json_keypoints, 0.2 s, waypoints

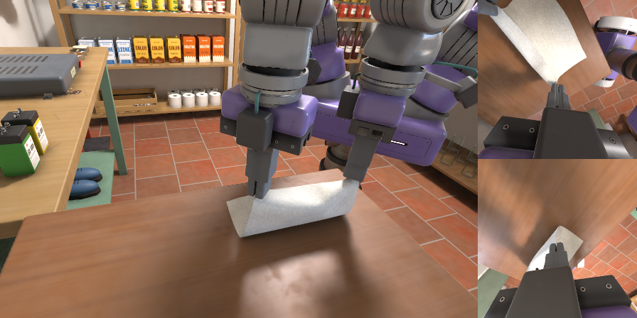R 564 -83 916, -1 0 -100, 0 -100 0, 1. L 457 25 915, 0 0 -100, -100 0 0, 0. Camera 835 11 1137, -76 -35 -54, -45 89 6
{"right": {"points": [565.1, -82.6, 1035.6, 564.0, -72.1, 915.6, 564.0, -93.2, 915.6]}, "left": {"points": [457.2, 25.0, 1035.0, 446.7, 25.0, 915.1, 466.9, 24.9, 915.0]}}

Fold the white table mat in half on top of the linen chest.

{"right": {"points": [535.1, -111.2, 999.4, 534.5, -101.2, 879.4, 534.6, -121.2, 879.4]}, "left": {"points": [427.4, -3.9, 998.8, 417.3, -3.8, 878.8, 437.5, -3.9, 878.8]}}
